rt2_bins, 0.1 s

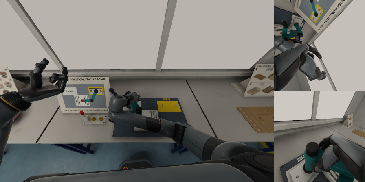R 528 17 142, 40 13 -91, 44 -90 6, 66, tips 17 6 124, 27 88 125, 6 90 125, -17 92 121. L 441 279 487, 72 -38 57, -41 43 80, 30, tips 17 -14 123, 26 -77 125, 6 -44 74, -13 -40 66. Base. Head -4 49. Camera 128 -5 688, 66 -4 -75, -7 -100 0

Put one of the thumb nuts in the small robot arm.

0 128 128 128 128 128 128 62 128 128 128 128 128 128 128 128 128 128 128 128 128 128 128 127 128 128 158 128 128 128 128 128 128 128 128 129 128 128 128 128 128 128 128 128
